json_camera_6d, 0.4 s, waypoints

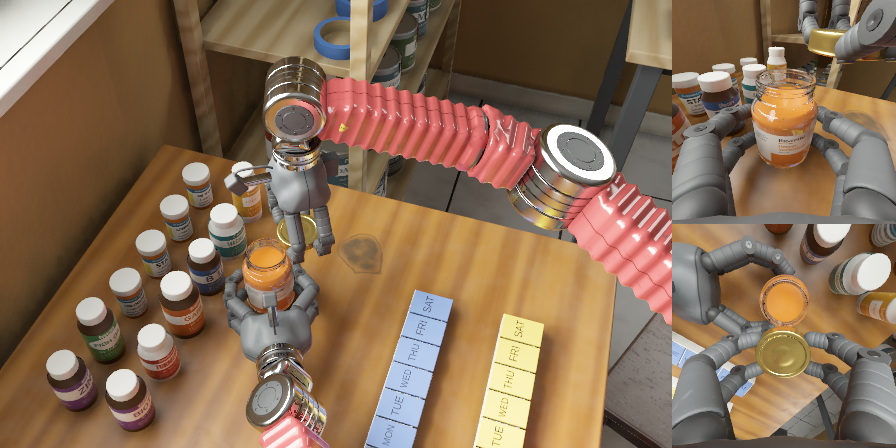R -51 13 990, -2 65 76, -35 -72 60, 43, tips 19 -31 138, 18 28 136, -18 28 136, -18 -30 137. L -96 85 1034, -16 -58 80, 99 -13 10, 62, tips 18 39 146, 18 -39 147, -18 -38 146, -18 38 146. Camera 885, 0 -65 -76
{"right": {"position": [-0.051, 0.013, 0.990], "rotation": [-0.938, 0.247, -0.242, -0.345, -0.718, 0.605], "gripper": 0.043, "thumb": [0.019, -0.031, 0.138], "index": [0.018, 0.028, 0.136], "middle": [-0.018, 0.028, 0.136], "ring": [-0.018, -0.030, 0.137]}, "left": {"position": [-0.096, 0.085, 1.034], "rotation": [-0.043, -0.804, -0.592, 0.986, -0.128, 0.103], "gripper": 0.062, "thumb": [0.018, 0.039, 0.146], "index": [0.018, -0.039, 0.147], "middle": [-0.018, -0.038, 0.146], "ring": [-0.018, 0.038, 0.146]}}

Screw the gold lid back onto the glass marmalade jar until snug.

{"right": {"position": [-0.093, 0.028, 0.990], "rotation": [-0.920, 0.284, -0.271, -0.391, -0.710, 0.585], "gripper": 0.028, "thumb": [0.019, -0.008, 0.128], "index": [0.018, -0.002, 0.121], "middle": [-0.018, -0.002, 0.123], "ring": [-0.018, 0.004, 0.119]}, "left": {"position": [-0.096, 0.084, 1.034], "rotation": [-0.039, -0.803, -0.594, 0.986, -0.126, 0.106], "gripper": 0.048, "thumb": [0.018, 0.003, 0.134], "index": [0.018, 0.011, 0.125], "middle": [-0.018, 0.010, 0.128], "ring": [-0.018, -0.011, 0.126]}}
